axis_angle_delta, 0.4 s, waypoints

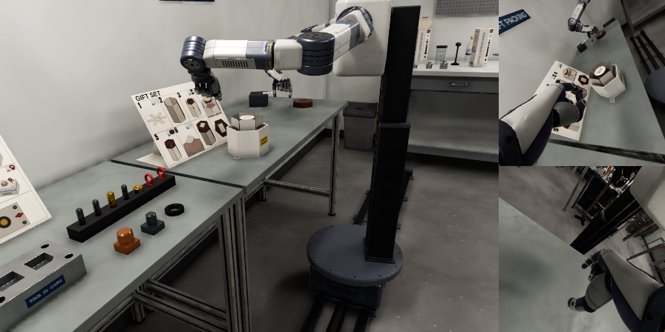R 384 -268 960, -1 1 -100, -95 31 1, 46, tips 15 5 124, 15 89 125, 6 44 74, -10 41 66, -22 38 59. L 503 441 1072, 3 -17 -99, -17 97 -17, 0, tips 33 -78 94, 29 -109 121, 5 -40 64, -10 -38 59, -22 -37 55. Base. Camera 114 1513 1327, 23 -89 -39, -97 -23 -5

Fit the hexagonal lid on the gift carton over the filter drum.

right position: -2.4 -14.6 -2.6; rotation: -0.03 0.06 1.00 8.4; thumb: 0.0 0.0 0.0; index: 0.0 0.0 0.0; middle: 0.0 0.0 0.0; ring: 0.0 0.0 0.0; little: 0.1 0.0 0.0
left position: 0.0 0.0 0.0; rotation: 0.92 0.33 -0.19 0.1; thumb: 0.0 0.0 0.0; index: 0.1 0.0 0.0; middle: 0.0 0.0 0.0; ring: 0.0 0.0 0.0; little: 0.0 0.0 0.0
base: 0.0 0.0 0.0
